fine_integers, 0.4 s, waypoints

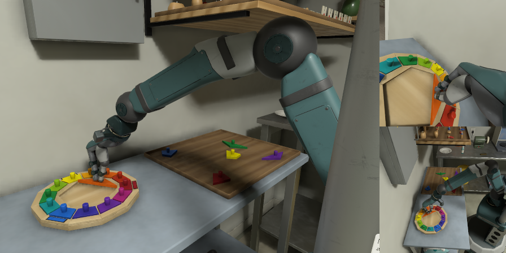R 444 476 42, -7 9 -99, 76 65 0, 3, tips 15 35 124, 23 48 125, 7 57 126. Base. Camera -216 356 367, 94 -20 -28, -20 -98 1
44369,47646,4196,-12736,-27578,-782,250,1533,3483,12446,2306,4768,12479,687,5699,12585,0,0,0

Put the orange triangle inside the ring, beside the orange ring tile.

44503,47635,3681,-12738,-27574,-732,0,1443,4103,12283,2347,5140,12454,646,5266,12409,0,0,-2
